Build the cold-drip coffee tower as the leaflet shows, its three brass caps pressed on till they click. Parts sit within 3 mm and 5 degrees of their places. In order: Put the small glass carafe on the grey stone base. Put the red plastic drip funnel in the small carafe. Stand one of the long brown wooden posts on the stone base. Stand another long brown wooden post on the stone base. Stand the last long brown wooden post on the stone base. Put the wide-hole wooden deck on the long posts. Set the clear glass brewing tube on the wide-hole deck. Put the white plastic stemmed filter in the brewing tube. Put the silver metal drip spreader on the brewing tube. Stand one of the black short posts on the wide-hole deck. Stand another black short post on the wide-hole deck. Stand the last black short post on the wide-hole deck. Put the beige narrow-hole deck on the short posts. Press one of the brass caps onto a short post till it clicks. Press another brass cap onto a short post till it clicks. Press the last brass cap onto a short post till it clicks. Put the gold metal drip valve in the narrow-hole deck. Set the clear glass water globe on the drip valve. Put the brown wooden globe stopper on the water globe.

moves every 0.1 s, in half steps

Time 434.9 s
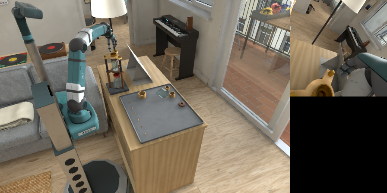C538 R426676637500600500527500596072t515504624i521590626m504590625e398621523

R510500493500502500500
R523500484500504500500
R536500475502506499500
R546502468502508499500
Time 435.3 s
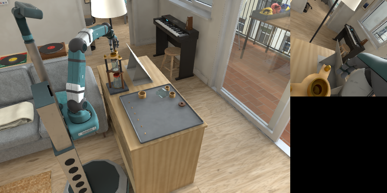C538 R431676634501600501530499595072t515503624i521590626m504590625e399620521

R559504459502510499500
R571504451500514497500t500498500i500502500m500502500
R582506446502516496500
R588510444502516496500t500496500i500504500m500504500
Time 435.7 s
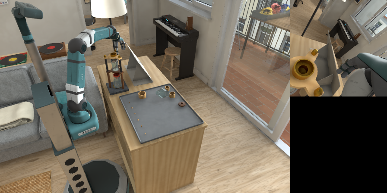C538 R446677624502600502539497592075t515502624i521592626m504592625e400618515

R592522443502516496500
R595532444503516493500t500495500i500504500m500505500
R594546449504514492500t500497500m500503500
R593556452503512491500t500496500i500504500m500505500
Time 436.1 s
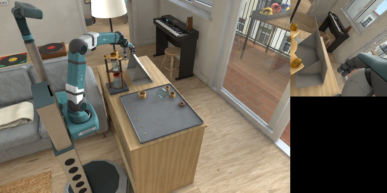C538 R464685613507600504549493587084t515497624i521596626m504596626e403617511

R590562454503512491500m500503500
R588562455503512491500t500496500i500504500m500505500
R590562457503512491500i500503500m500503500
R591562459502510489500t500496499i500504499m500504499
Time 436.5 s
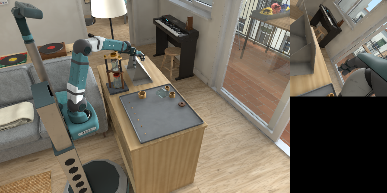C538 R482697605514599505555488582094t515493624i521601625m504601626e408619512

R590562461502510489500
R589560460502510489500t500496499i500504499m500505500
R587558461502510489500
R586560462502510489500
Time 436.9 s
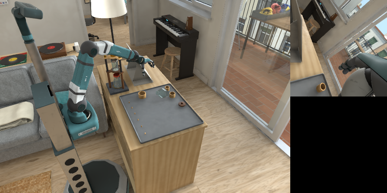C538 R500710597521598505560483578096t515489623i521606624m504606625e417622515

R581568466502508489500
R573576471500506490500
R559588483500504490500
R547594494501502492500
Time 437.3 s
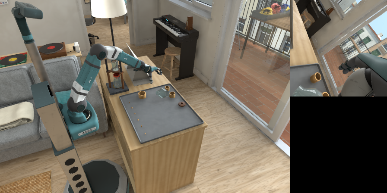C538 R514726593528596504562479576096t515488623i521606624m504607625e427629519

R537596501501502494500
R531594503501502494500
R526582502
R521568502
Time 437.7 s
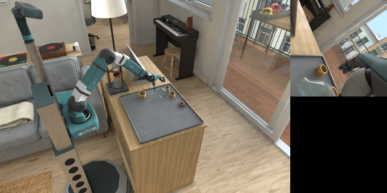C538 R520744593530595505562477575096t515488623i521606624m504607625e437640526

R518554502
R514542502
R507524500
hold
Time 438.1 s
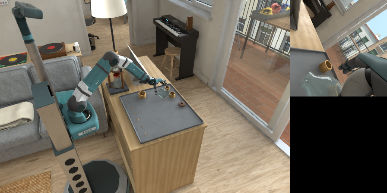C538 R523752594531595504562477575096t515488623i521606624m504607625e442646528

hold
hold
R503504500500500500500
R504508499
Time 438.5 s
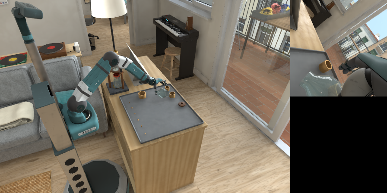C538 R523752594531595504562476575096t515488623i521606624m504607625e442646528

R507512500
R507512500500502500500
R510518500
R510522500
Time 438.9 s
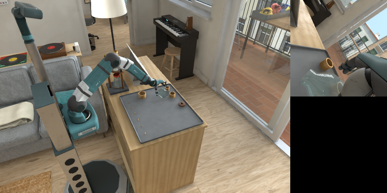C538 R525755594531595504563477574096t515488623i521606624m504607625e443649529

R508524501
R507524500
R507522500
R507520503
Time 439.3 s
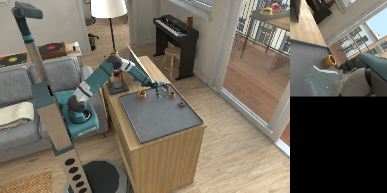C538 R526760594531595504563477574096t515488623i521606624m504607625e446652530

R505518504
R504514502
hold
hold
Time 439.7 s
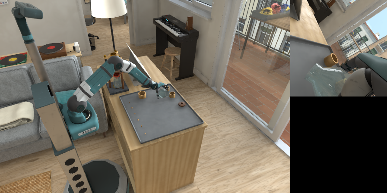C538 R527763594531595504563476574096t515488623i521606624m504607625e447655531

R500500500
hold
Rt500503501i500496501m500495500
R500502500t500504501i500497501m500498500
Rt500503501i500497501m500496500
R502502499
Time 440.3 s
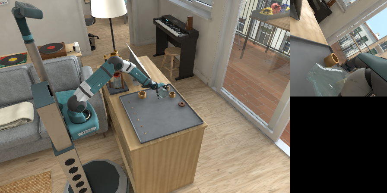C538 R527763594531595504563477574096t515492624i521602625m504603625e447655531

hold
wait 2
Rt500505500i500496500m500495500
hold
Ri500496500m500495500
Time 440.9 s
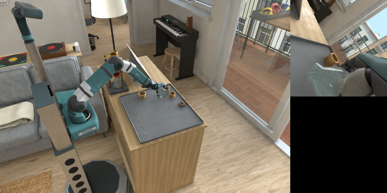C538 R527763594531595504563477574088t515495625i521598626m504599625e447655531

Rt500504500i500497500m500495500
Rt500505500i500496500m500495500
Rt500505500m500495500
Rt501500500i500497500m500495500
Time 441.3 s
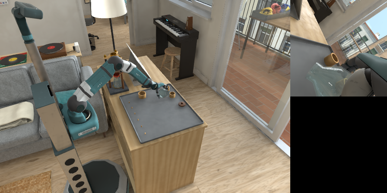C538 R527763594531595504563477574080t515499624i521595626m504594625e447655531

Rt500503501i500499500m500499500
Rt500508501i500498500m500499500
Rt500513501i500496501m500499500
Rm500497500
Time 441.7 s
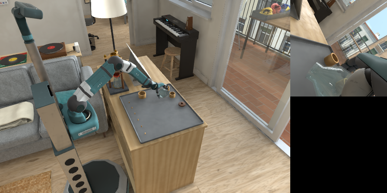C538 R527763594531595504563477574079t515500625i521595625m504594625e447655531

Ri500494501m500496500
Rt500509501i500493501m500495500
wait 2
R500498500t500516501i500490501m500493500
R500496500t500523500i499485501m501491500
R500492500
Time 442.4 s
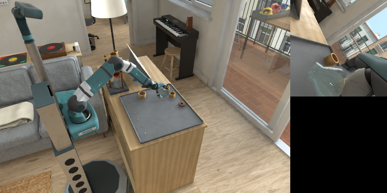C538 R527763594531595504563477574077t515501625i521594626m504593626e447655531

R500490500t500523499m500491499
R500490500
R500488500
R500484500
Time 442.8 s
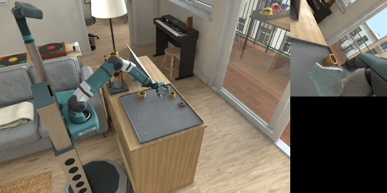C538 R527761594531595504563477574076t515502625i521594626m504593625e446654531

R500484500
R500486500
R499488498
hold
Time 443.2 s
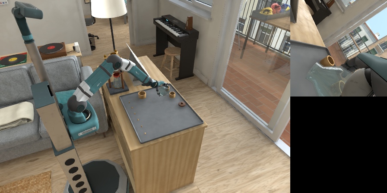C538 R527758594531595504563476574076t515502624i521594626m504593625e446652530

R500496500501502502500
hold
R500500500500500500500
hold
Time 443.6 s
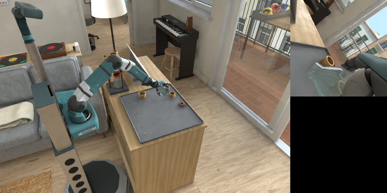C538 R527758594530595504564477574076t515502624i521594626m504593625e446652530

hold
R497496500499498498500
R497494500497496495500
R494490499496492491500
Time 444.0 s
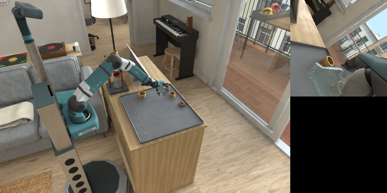C538 R527757594532595504562476575076t515502624i521594626m504593625e445651530

R492488499495490489500
R489484498492488486500
R488482496491486484500
R487484495490486482500
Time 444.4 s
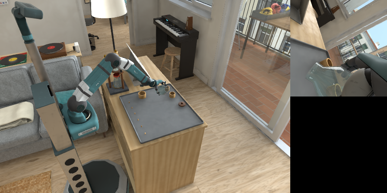C538 R525755594541591502553475581076t515502624i521594626m504593625e443649529

R488482496490486482500
R486482498489484481500
R485482496489484481500
R485482496489486481500
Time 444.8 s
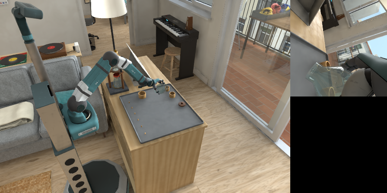C538 R523751593553585500540475588076t515502624i521594626m504593625e441646529

R487484495489486481500
R487486495491486480500
R484486494491486480500
R482486495491488480500
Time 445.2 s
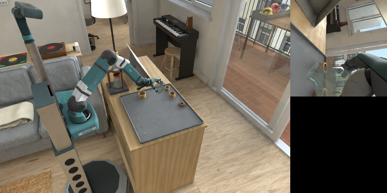C538 R520747592565576500528476593076t515502624i521594626m504593625e439643528

R482486495491488480500
R483486493491488480500
R481486491491488480500
R483488493491488480500
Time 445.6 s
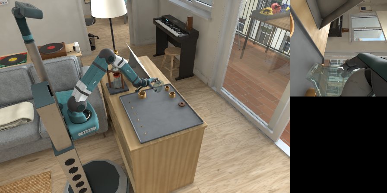C538 R517744591575566501516480597076t515502624i521594626m504593625e436641528

R484488494491490477500
R484488494491490477500
R483488493491490477500
R483488493490490478500
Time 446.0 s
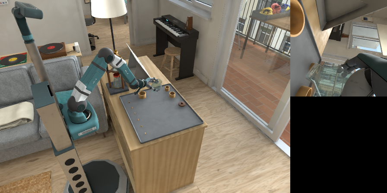C538 R514741590585553504506484599076t515502624i521594626m504593625e435639528

R484488494491492480500
R484486494492492479500
R483488493491492477500
R485488493491492477500
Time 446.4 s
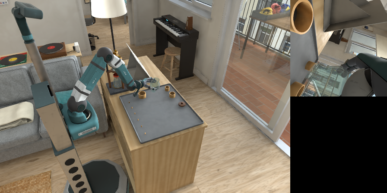C538 R510738588592540506497491600076t515502624i521594626m504593625e434639528

R485488493491494480500
R487488495492494481500
R489490495493496483500
R492494496495496486500
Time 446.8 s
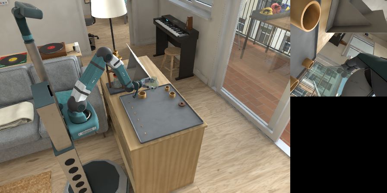C538 R508735588596527508492497600076t515502624i521594626m504593625e433638528

R493496497496498491500
hold
hold
hold
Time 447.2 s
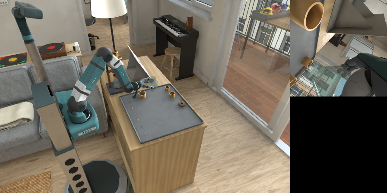C538 R507735587597524509491500600076t515502624i521594626m504593625e433638528

R498494501
R496488501500500500500
R492482503
R492480503500498500500
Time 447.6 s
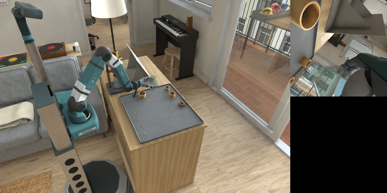C538 R506732588597524510490499600076t515502624i521594626m504593625e432637528

R491474504
R488470504502498499500
R485464506502498499500t499522500i500485501m501491500
R484458509500496500500
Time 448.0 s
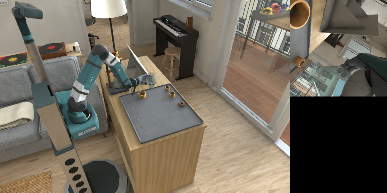C538 R503726589597523512488499599076t515502625i521594626m504593625e428633525

R484454509500496500500
R482450510
R480442509500496497500
R476436512500494497500
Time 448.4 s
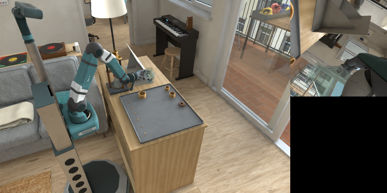C538 R500715591597522514486499599076t514502625i522594626m505593625e421627521

R474436511
R474438511500494500500
R473438514500494500500
R471436515502494499500t501522500
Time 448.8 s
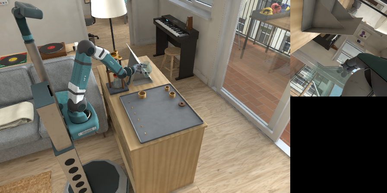C538 R494702594596522518482499598076t514502625i522594626m505593625e413621514

R468438517502494499500
R464442518500492500500
R462446522500492500500
R457448525500490500500
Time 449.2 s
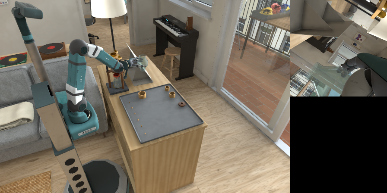C538 R487690598595521524476499597076t514502625i522594626m505593626e405617507

R456452528500490500500
R456454528500490500500t502522500
R456454528500490500500
R455454526500490500500
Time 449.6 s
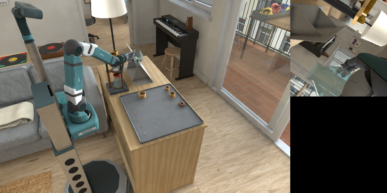C538 R478681604593521530469499595076t515502625i522594626m505593626e399615502

R452454526500490500500
R452454526502490499500
R451456527502488499500
R451458527500488500500
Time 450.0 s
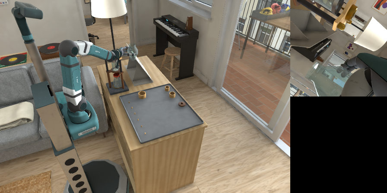C538 R468672610590521538462499592076t516502625i522594626m505593626e395613497

R447464529500488500500
R446468531501488502500
R444478534500486500500
R440486537500486500500
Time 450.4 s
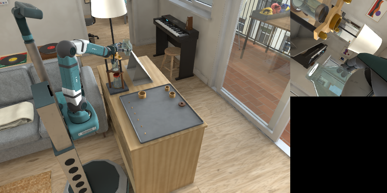C538 R457666616587521545454499589076t516502625i522594626m505593626e392613495

R439492538500486500500
R438496536500486500500
R439498535500486500500
R439500535500486500500
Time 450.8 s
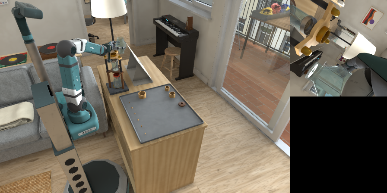C538 R445665624582521553446499584076t516502625i522594626m505593626e392613497

R441500534501486502500
R443500530501488502500
R451500527500490500500
R454502525500490500500
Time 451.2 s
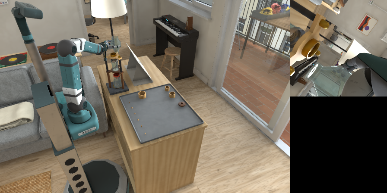C538 R434666630577521560439499579076t516502625i522594626m505593626e392614499

R462508522500492500500
R467510518500492500500
R471512515500494500500
R476512512500494500500
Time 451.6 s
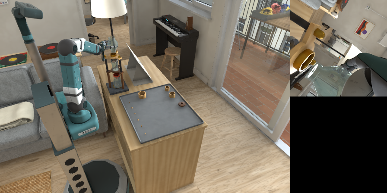C538 R428668634574521563436499576076t516502625i522594626m505593626e392614502

R483514507
R489512505
hold
R497502502
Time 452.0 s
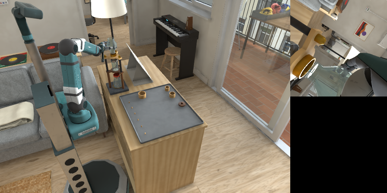C538 R426670635574521564435499576076t516502625i522594626m505593626e392614504

hold
hold
R502500499
R502502499
R502504499
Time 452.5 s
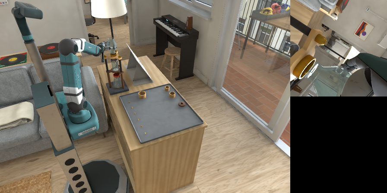C538 R426670635574521564435499576076t516502625i522594626m505593626e392614504

R503506500498500501500
R503506500
R503504500498500501500
hold
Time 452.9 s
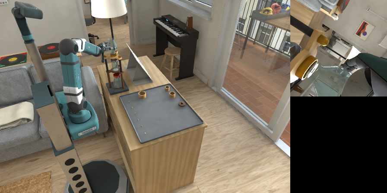C538 R427672636574522564435499576076t516502625i522594626m505593626e392615505

R502500499
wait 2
R500500500
R500502500
R500504500
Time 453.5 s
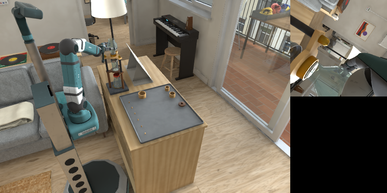C538 R427672636574522564435499576076t516502625i522594626m505593626e392615505

R500506500
R500506500
R500506500
R500504500
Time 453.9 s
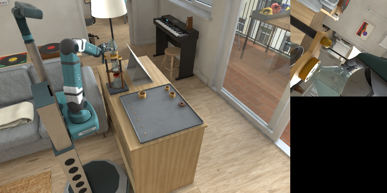C538 R427674636574522564435499576076t516502625i522594626m505593626e392615506

R499504498
R500506497
R500506497
R502506499
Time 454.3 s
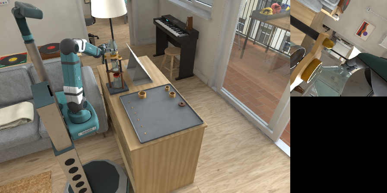C538 R427675636574522564435499576076t516502625i522594626m505593626e392615506

R500504500
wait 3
Rt500511501i500493501m500496500
Rt501500500i500499500m500499500
Rt500498500i500502500m500502500
Rt500496500i500503500m500504500
